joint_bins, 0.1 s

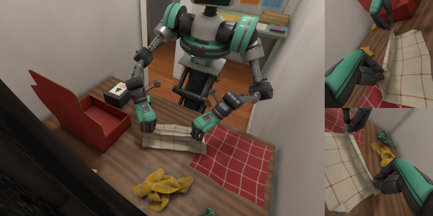R joints 60 14 -44 67 64 -63 -30, 624 1 93, 7 10 -99, 50 86 12, 0, tips 14 41 124, 22 52 126, 4 52 126, -13 47 122, -28 49 109. L joints 29 38 -18 105 54 -69 -12, 545 192 94, 10 -6 -99, -79 60 -12, 0, tips 14 -39 125, 22 -51 126, 4 -50 126, -12 -47 122, -28 -49 109. Torso joints 260. Base. Camera 1014 267 694, -63 -34 -70, -51 86 4

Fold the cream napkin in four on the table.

128 130 127 130 131 123 123 0 128 128 128 128 128 128 128 128 128 128 128 128 128 128 128 127 129 127 130 130 125 127 0 128 128 128 128 128 128 128 128 128 128 128 128 128 128 128 128 128 128 128
